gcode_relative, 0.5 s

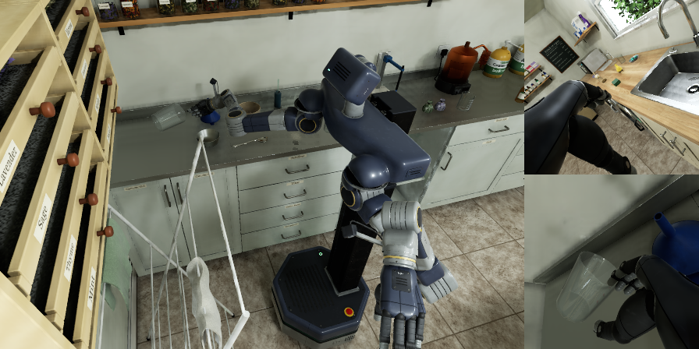R 515 -744 120, 96 -2 -27, -15 -86 -49, 54, tips 15 13 125, 21 81 125, 4 81 125, -12 82 122, -27 84 109. L 270 620 367, 20 37 -90, -43 -80 -43, 96, tips 15 12 123, 21 -106 124, 4 -106 125, -13 -107 122, -28 -104 102. Camera 562 807 1024, -20 -71 -67, -96 27 0

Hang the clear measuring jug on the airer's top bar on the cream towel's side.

T1 G91 G1 X31.5 Y-49.0 Z-9.5 A1.1 B0.6 C0.0 S53.9
T2 G91 G1 X-0.1 Y-0.4 Z0.2
